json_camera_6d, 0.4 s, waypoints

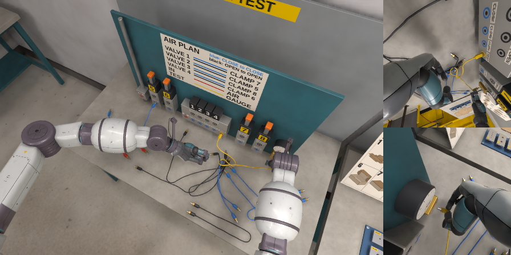R 368 183 1115, -31 2 95, 80 55 25, 0, tips 24 43 133, 28 69 136, 9 56 79. L 76 136 1087, 96 26 -13, 0 -46 -89, 8, tips 24 -38 134, 26 -79 136, 8 -55 93. Base. Camera 1949, -3 -47 -88
{"right": {"position": [0.368, 0.183, 1.115], "rotation": [0.519, -0.833, 0.190, 0.796, 0.552, 0.248], "gripper": 0.000, "thumb": [0.024, 0.043, 0.133], "index": [0.028, 0.069, 0.136], "middle": [0.009, 0.056, 0.079]}, "left": {"position": [0.076, 0.136, 1.087], "rotation": [0.295, -0.851, 0.435, 0.000, -0.455, -0.890], "gripper": 0.008, "thumb": [0.024, -0.038, 0.134], "index": [0.026, -0.079, 0.136], "middle": [0.008, -0.055, 0.093]}, "base": [0.000, 0.000, 0.000]}

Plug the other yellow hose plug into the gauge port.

{"right": {"position": [0.368, 0.184, 1.113], "rotation": [0.519, -0.833, 0.192, 0.795, 0.553, 0.249], "gripper": 0.000, "thumb": [0.025, 0.047, 0.132], "index": [0.029, 0.064, 0.133], "middle": [0.009, 0.056, 0.079]}, "left": {"position": [0.076, 0.136, 1.087], "rotation": [0.295, -0.851, 0.435, 0.000, -0.455, -0.890], "gripper": 0.009, "thumb": [0.023, -0.038, 0.133], "index": [0.026, -0.078, 0.136], "middle": [0.008, -0.055, 0.092]}, "base": [0.000, 0.000, 0.000]}
